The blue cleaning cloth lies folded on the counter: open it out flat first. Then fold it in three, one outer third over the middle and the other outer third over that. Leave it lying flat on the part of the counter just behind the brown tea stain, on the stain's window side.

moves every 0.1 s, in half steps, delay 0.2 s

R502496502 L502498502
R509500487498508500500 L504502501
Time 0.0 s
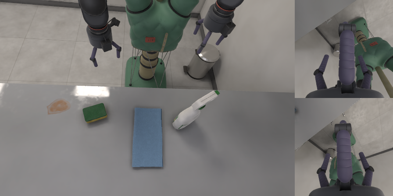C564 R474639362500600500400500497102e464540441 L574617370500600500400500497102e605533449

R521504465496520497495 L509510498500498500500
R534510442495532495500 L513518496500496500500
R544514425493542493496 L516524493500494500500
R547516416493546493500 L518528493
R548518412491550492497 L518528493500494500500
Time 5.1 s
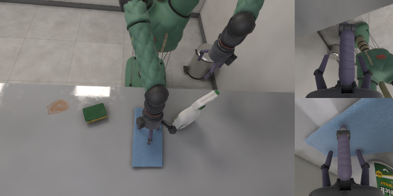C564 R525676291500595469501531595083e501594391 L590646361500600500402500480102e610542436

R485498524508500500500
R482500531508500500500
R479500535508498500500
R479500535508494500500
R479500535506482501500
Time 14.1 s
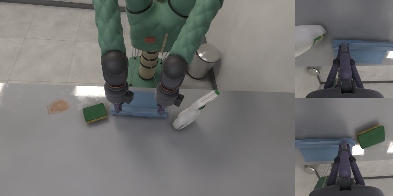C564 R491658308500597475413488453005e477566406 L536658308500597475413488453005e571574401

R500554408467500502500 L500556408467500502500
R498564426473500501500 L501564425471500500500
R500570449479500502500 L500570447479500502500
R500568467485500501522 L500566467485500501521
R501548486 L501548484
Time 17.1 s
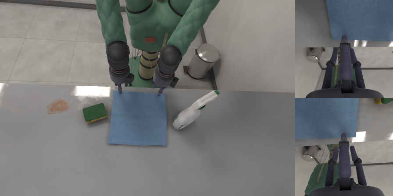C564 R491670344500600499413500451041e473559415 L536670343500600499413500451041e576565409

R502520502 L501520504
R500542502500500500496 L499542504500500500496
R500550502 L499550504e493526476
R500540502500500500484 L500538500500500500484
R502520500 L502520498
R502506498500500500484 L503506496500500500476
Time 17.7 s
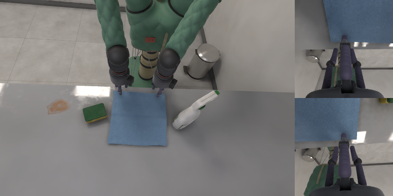C564 R490675344500600500413500451039e473562413 L536675343500600500413500452041e576567407

R503500495 L501500494
R502500492500500500491 L502500492500500500492
R500498490500500500494 L502500490500500500494
R500498488 L502500490500500500495
R500496490 L502498490
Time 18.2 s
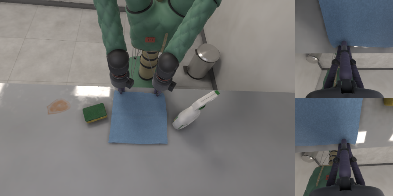C564 R491678343500600500413500451008e473564411 L536678342500600500413500452009e575569405

R500498490 L502498490
L504498493
R501496496
R500490500 L504492501
R500484502 L503486505
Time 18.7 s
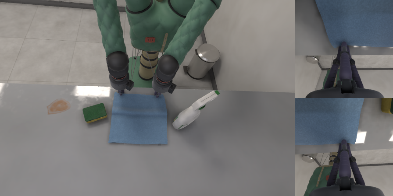C564 R491678341501600500413501451006e473565410 L536678340500600500413500452006e575570404

R501476506 L503476507
R501472506500500502490 L501472506
R503476507 L501476506
hold
hold
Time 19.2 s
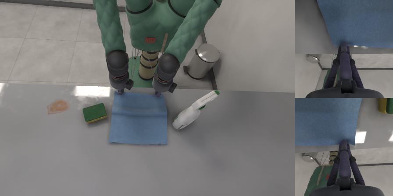C564 R490675341500600500413500451005e473563411 L536675340500600500413500452005e575569405

hold
hold
hold
R502496533 L504496533
R503494566e489468526 L504494564
R504492593 L504492593
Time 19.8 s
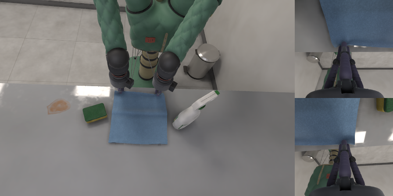C564 R491674341500600500413500451005e473563411 L536674340500600500413500452005e575568405

R504490603 L504488603
R504490605 L504488605
R504490603 L504490603
R504490603 L504490601
R504486593 L504488593
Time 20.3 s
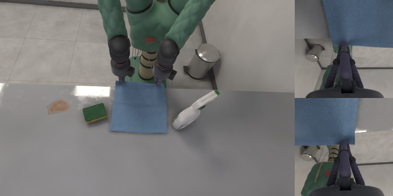C564 R491673357500600499413500451005e471554420 L536673356500600500413500452005e578559413

R501476545 L503476545
R500464488 L501464486
R499458434 L501458435
R500462406 L500462408
R500474396 L500474396
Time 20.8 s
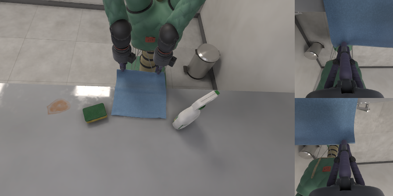C564 R491670370500600499413500451005e469548430 L537670370500600500412500452005e580552420

R500490396 L498492396
R499514402 L499514402
R499534412 L499534412
R500546431 L500546431
R500548449 L500548449
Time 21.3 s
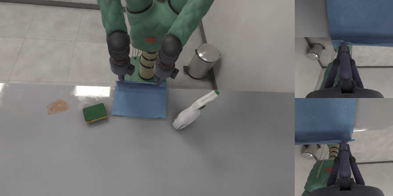C564 R491666350500600501413500451005e472554419 L536666350500600501412501452005e577560412

R500532471 L502534472
R500516488 L503516486
hold
hold
hold
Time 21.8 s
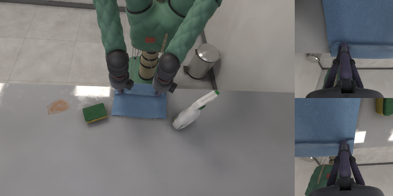C564 R490674340500600500413500451005e473563410 L536674339500600501413501452005e575569405

R502496492 L501496496
R501494484 L500494488
R500498478 L502498482
R501504476500500500526 L502504480500500502525
hold
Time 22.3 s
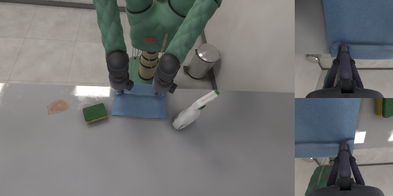C564 R490674338500600500413500451005e474564409 L536674338500600500413500452005e575570404

L501502494
L500498500498500500500
R502496500 L502496502
hold
hold
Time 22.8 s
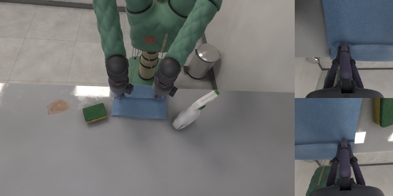C564 R490675335500600500413500451023e474566407 L536675335500600500413500452013e574572403

hold
R502494500500500500510 L502494500500500500510
R501478494 L501480494
R501462486500498500500 L501464486500498500500
R501454484500488500500 L501456484500488500500
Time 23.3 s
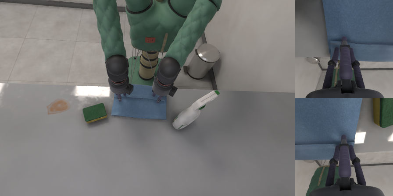C564 R490675335500600500413500451031e474566407 L536675335500600500413500452038e574572403

R501458484500476500500 L502456482500474502500
R502464482500464500500 L502464478500462502500
R501470474500456500500 L502470472498456502500
R503480466500452500500 L501480464498452500500
R502490462500450500500 L500490459498450500500
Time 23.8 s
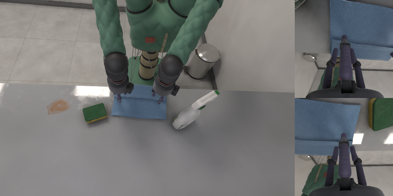C564 R490668332500600500418500443041e475565407 L536668332500600500418500442041e574571403

R502498460500450500500 L501498455500450500500
R502502458500450500500 L501504455500450502500
R502504458500450500500 L501504455498450502500
R502504458498450500500 L502506458498450502500
R502506460498450500500 L503506456498450500500
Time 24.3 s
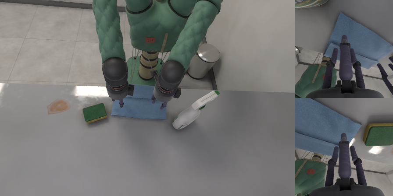C564 R491667324500600501442501418041e477569403 L536667323500600499442499418041e571578400

R502506460498450500500 L503506456498452500500
R502506460500452502500 L501506455498452500500
R502506458500452502500 L501506455498452502500
R503504464500458502500 L502506462498456502500
R502504470498464500500 L502506470498464502500
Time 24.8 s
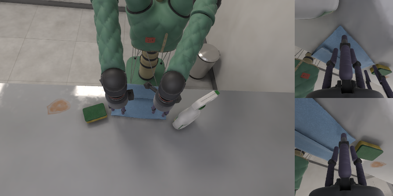C564 R491669315501600500474500403041e480578397 L536668314500600498473498404041e568589395

R502502482498476500500 L501502484498476500500
hold
hold
hold
hold
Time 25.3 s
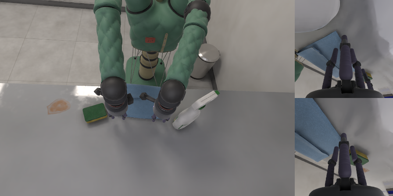C564 R491670309500600500497500400041e482585393 L536670307500600498496498400041e564601392

hold
hold
hold
L502498509
hold
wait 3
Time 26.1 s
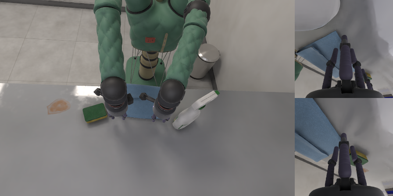C564 R491670309500600500497500400041e482585393 L536670307500600497497497400041e564601392

R498520508500502500500 L498518508500502500500
R498540512500504500496 L496538509502502500496
R497548514 L496548511
R498538508500502500484 L496540507502502500484
R500520508 L500520508
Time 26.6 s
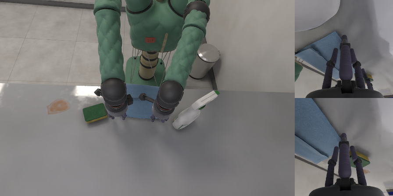C564 R490674309500600500496500400041e482585393 L535674308500600498496498400041e563602392

R502506511500500500471 L504508513500500500472
R502500513 L505500515
R504498513500500500490 L505502517500500500490
R502498513500500500494 L503498517500500502494
R503496515500500500495 L503500517500500500494
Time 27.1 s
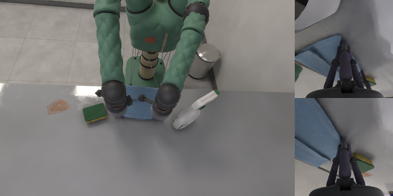C564 R490678311500600500495500400010e481586393 L535678309500600499496499400012e563603392

R501498515 L503498517
R501496515 L503498515
hold
R500496508 L504496509500500500490
R500488508 L504488509
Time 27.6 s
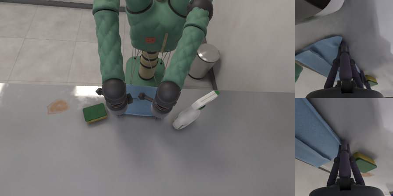C564 R490678313501600500495500400005e480584394 L535678311500600499496499400006e565598393

R502478509 L504478511
R502464511 L502466511
R502458511 L502458511
R502466509 L502466509
hold
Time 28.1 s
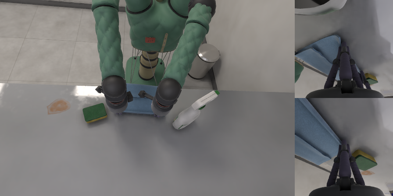C564 R490675314501600500495500400005e480582395 L535675313500600499496499400005e566595394

R502490502
hold
hold
hold
hold
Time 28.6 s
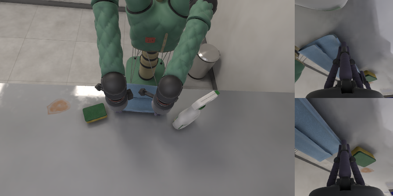C564 R490672315501600501495501400005e480579396 L535672313500600499496499400005e566592394

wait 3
R502484519489500502500 L503484517492500500500
R503472537479500502500 L505472534484500501500
R503460556473500503500 L506460552475500501500
R505458575469500502500 L508458573471500502500
R505464587467500502500 L507462587467502502500
R507476599465500501500 L507474599467502502500
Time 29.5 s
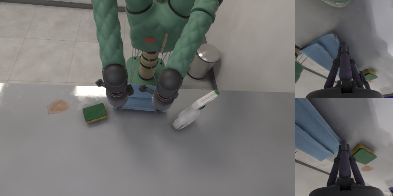C564 R490669319500600492495492400005e477570403 L535669316500600492496492400005e570581398

R507488609465500503500 L509486610465500503500e542400584
R508504612467500502500 L508504612467500504500
R507520606469498502500 L507520606469500502500
R509532587478498500500 L505534589477502502500
R507540567484498501517 L503540566485500501517
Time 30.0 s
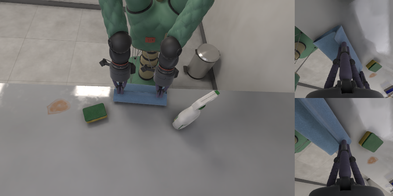C564 R491665337498595469495468405005e471553423 L536665335499595468496468405005e579559415

R506532542492500500500 L502534541492500500500
R504522523
L502508511
hold
hold
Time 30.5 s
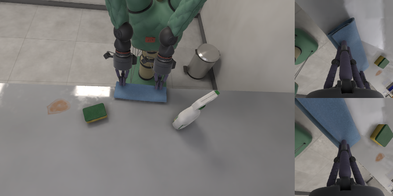C564 R492672350498591458496458409008e470553432 L536672348498591458496458409019e580557422

R502496502500500500519 L502496502500500500519
R500486508 L503486507
R501470516500500500522 L503470517
R502454523500508498500 L505452525502504500500
R503446525503520495516 L510442533507512497500
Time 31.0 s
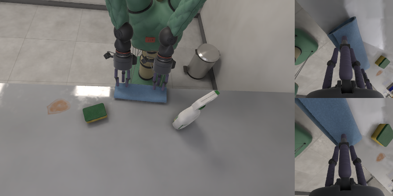C564 R492672350498591458496458409041e470553432 L536672348498591458496458409041e580557422

R509446516506532489500 L521438537513520496500
R520450502507540485519 L533440541518526493500
R532460484509544484500 L545442542520528494500
R543474470509546484519 L556448544520530492500
R547486460509548484500 L564454546522530492500
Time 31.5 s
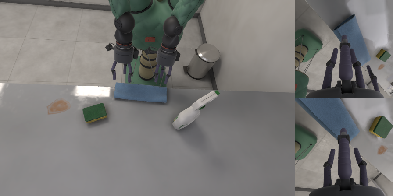C564 R493663354497592460481461410072e470547437 L539661354497593463487463408041e585549428

R550494455509548484517 L569460544522530492500
R548500455509548484500 L571462545522530492500
R548502455507548483500 L573464543522530492500
R548508455507548483500 L575464544522530492500
R548512455507548483500 L575466544522530492500
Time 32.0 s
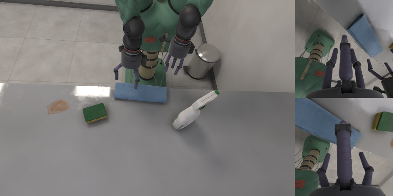C564 R502660346496595468448471420102e476549429 L551653363495597477467477409041e594542435

R545518458509548484500 L575466544522530492500
R542526462509548484500 L575466544520530492500
R537532467507544485500 L569468540520528492500
R532532474505538487500 L560472536518524493500
R522524482504526491500 L544478527513518495500
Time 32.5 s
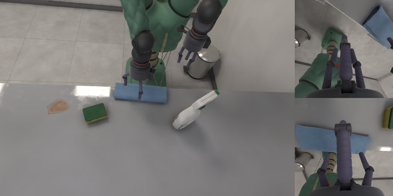C564 R511663337497597476422483440102e483556419 L566646371497600492447491415041e602538441

hold
R503502496500506498500
R500498502
hold
hold
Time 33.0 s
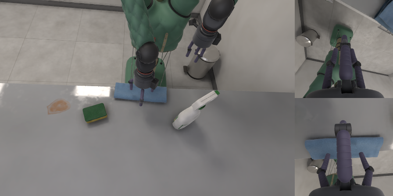C564 R515668333499598480411489455102e486561413 L574642376499600500438499422041e606537445

hold
hold
L498498502
R498498502
hold
L498498502
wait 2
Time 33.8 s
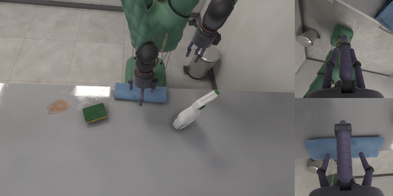C564 R515668333499598479411489455102e486561413 L574643376500600500438500422041e605537444

hold
R498520508500502500500
R500542512
R499554514
R501546506
R499528485
R502512460
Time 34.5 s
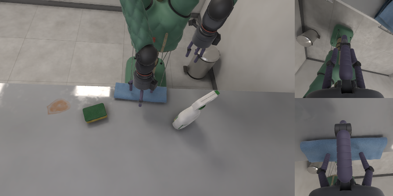C564 R515673334499598479411489456102e486563412 L573643375500600500438500422041e605537444

R503502425498496500500
R504498397498494500500
R504498380494492499500
R505494374488492500500
R505494374482492500500
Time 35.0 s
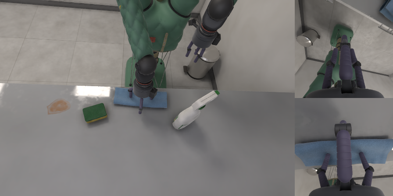C564 R515677324499598479411489455102e488570406 L573643376500600500438500422041e605537444

R503490372478492500500
R501492374476492499500
R497490373476494499500
R488492375475498501500
R473490382475500501500
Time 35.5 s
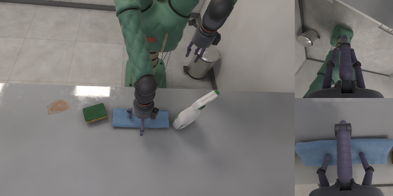C564 R516676299501595470414485451102e493584395 L573643376500600500438500422041e605537444

R443492407480500500500
R411492437482500498500
R382494466488500500500
R371494484490500500500
R368496496
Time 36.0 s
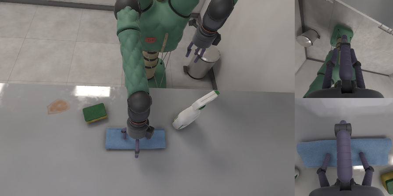C564 R509675277501591458415479453102e496602388 L574643375500600500438500422041e605537444

R367498500494500501500
R367496502494500501500
R367496502492500500500
R369494502490500500500
R369494502488500500500
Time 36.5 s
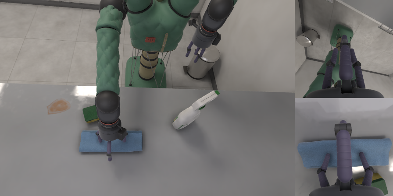C564 R483675274501588453415476454102e482602389 L573643375500600500438500422041e605537444

R369494504488500500500
R368494506486500499500
R368492506484500501500
R369492511484500501500
R371492515484500501500
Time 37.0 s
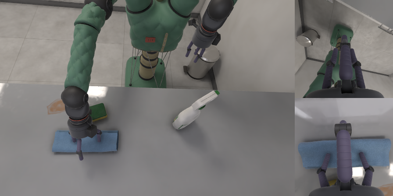C564 R457674274502584447415474455102e468603391 L573643375500600500438500422041e605537444

R371492523484502501500
R375494534
R383496546496500501500
R403498548502500500500
R426498544
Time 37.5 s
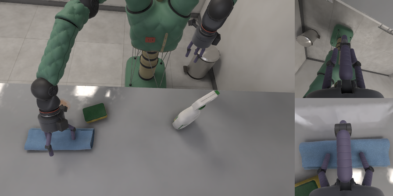C564 R431674277502578438414469459102e455604396 L573643375500600500438500422041e605537444

R455498530
R478496518502500500500
hold
R501496504
hold
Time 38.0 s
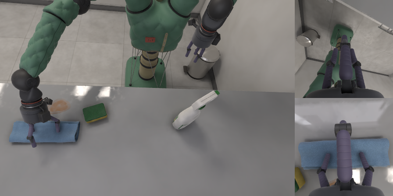C564 R416674284502579439414469458102e448604400 L573643376500600500438500422041e605537444

hold
R508472502
R516450499498500500500
R540438492
R566444485
R585466484
